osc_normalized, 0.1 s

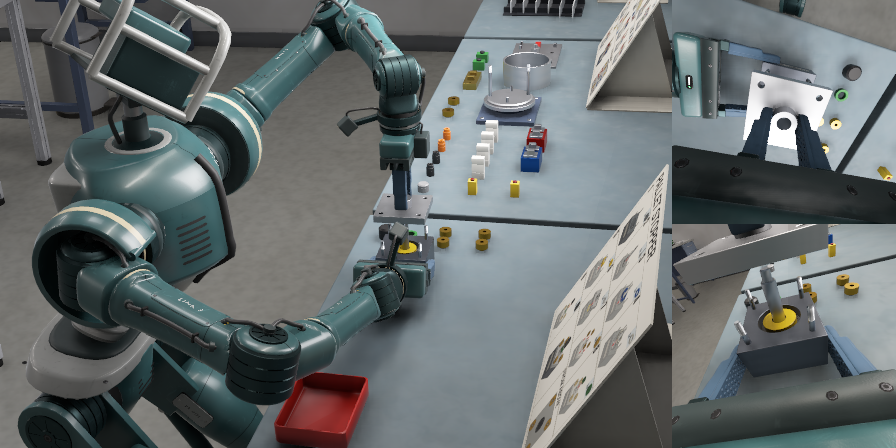R 398 143 26, -4 96 -29, 100 4 0, 84. L 397 174 136, 0 0 -100, -5 100 0, 27. Base. Camera 796 -1417 943, -27 84 -46, 96 27 -7

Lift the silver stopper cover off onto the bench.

[0.000, 0.000, 0.000, 0.000, 0.000, 0.000, -0.34, 0.041, 0.004, -0.003, 0.000, 0.000, 0.000, 1.00, 0.000, 0.000, 0.000]
